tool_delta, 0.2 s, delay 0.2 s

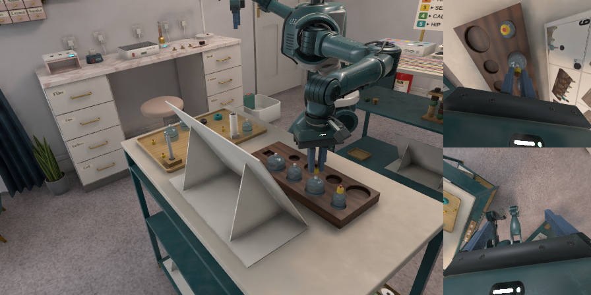R 61 221 1644, 0 100 0, 16 0 99, 110. L 206 448 639, 0 100 0, -100 0 -8, 14. Base. Camera 558, -4 50 87, 100 9 0

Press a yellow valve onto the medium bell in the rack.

R500500500 L502500515500500500493 B500500500
